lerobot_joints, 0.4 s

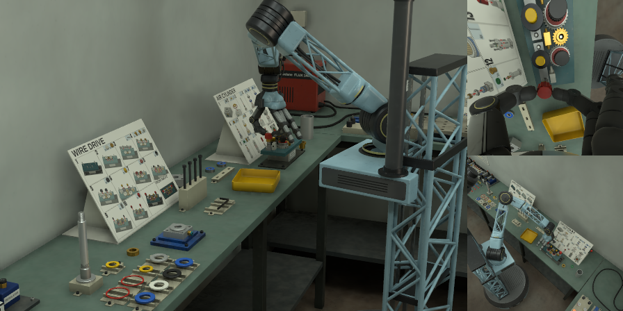R joints -47 49 -80 122 57 62 116, 574 -107 121, 0 0 -100, -100 -1 0, 26, tips 0 -27 158, 30 116 164, 0 23 159, -30 116 164. Torso joints 480. Base. Camera -812 2098 809, 55 -78 -28, -82 -57 -1
{"j1.pos": -47.0, "j2.pos": 48.9, "j3.pos": -79.7, "j4.pos": 122.4, "j5.pos": 57.2, "j6.pos": 62.2, "j7.pos": 116.4, "grip.pos": 17, "thumb_x.pos": 0.0, "thumb_y.pos": -27.3, "thumb_z.pos": 157.6, "index_x.pos": 30.3, "index_y.pos": 116.1, "index_z.pos": 164.2, "middle_x.pos": 0.0, "middle_y.pos": 22.5, "middle_z.pos": 159.1, "ring_x.pos": -30.3, "ring_y.pos": 115.7, "ring_z.pos": 164.4, "t1.pos": 479.6, "forward.pos": 0.0, "left.pos": 0.0, "turn_left.pos": 0.0}

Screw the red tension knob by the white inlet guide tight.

{"j1.pos": -48.3, "j2.pos": 47.7, "j3.pos": -81.9, "j4.pos": 122.0, "j5.pos": 55.1, "j6.pos": 63.5, "j7.pos": 117.7, "grip.pos": 24, "thumb_x.pos": 0.0, "thumb_y.pos": -30.0, "thumb_z.pos": 157.6, "index_x.pos": 30.3, "index_y.pos": 121.1, "index_z.pos": 159.2, "middle_x.pos": 0.0, "middle_y.pos": 27.9, "middle_z.pos": 159.8, "ring_x.pos": -30.3, "ring_y.pos": 121.7, "ring_z.pos": 159.4, "t1.pos": 479.8, "forward.pos": 0.0, "left.pos": -0.2, "turn_left.pos": 0.0}
